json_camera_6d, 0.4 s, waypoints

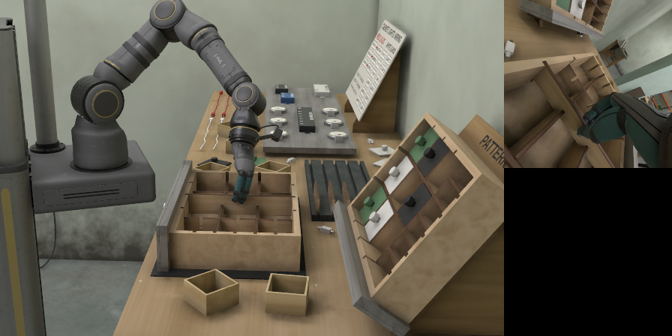R -26 64 1438, -19 92 34, 4 35 -94, 0, tips 12 33 104, 17 45 104, 2 45 104. Base. Camera 593, 1 -95 -32
{"arm": {"position": [-0.026, 0.064, 1.438], "rotation": [0.981, 0.166, 0.101, 0.038, 0.349, -0.936], "gripper": 0.000, "thumb": [0.012, 0.033, 0.104], "index": [0.017, 0.045, 0.104], "middle": [0.002, 0.045, 0.104]}, "base": [0.000, 0.000, 0.000]}

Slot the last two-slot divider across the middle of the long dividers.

{"arm": {"position": [-0.025, 0.065, 1.440], "rotation": [0.981, 0.165, 0.100, 0.037, 0.349, -0.936], "gripper": 0.000, "thumb": [0.017, 0.071, 0.079], "index": [0.016, 0.022, 0.091], "middle": [0.005, 0.029, 0.095]}, "base": [0.000, 0.000, 0.000]}
